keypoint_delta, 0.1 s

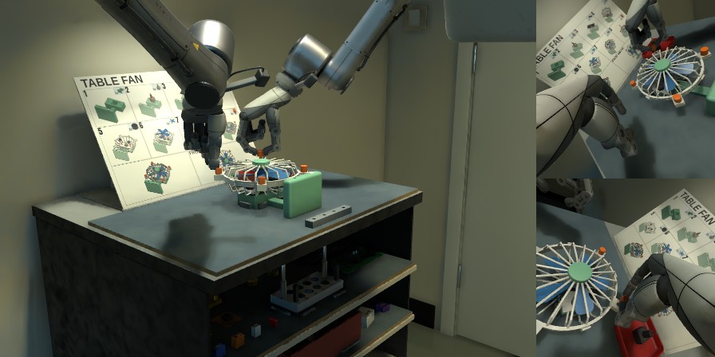R -21 253 1207, 0 100 0, -100 0 -3, 2, tips 18 38 123, 19 64 123, 7 48 72, -11 46 64. L -108 229 993, 0 100 0, 30 0 -95, 15, tips 16 -28 122, 18 -73 123, 7 -47 80, -11 -44 71. Camera 346, 0 25 97, 100 2 0

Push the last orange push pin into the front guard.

R500503500495500500504500500t499504499i500496498m500500500r500500500 L500500500502500496499500505t500500500m500500500r500500500
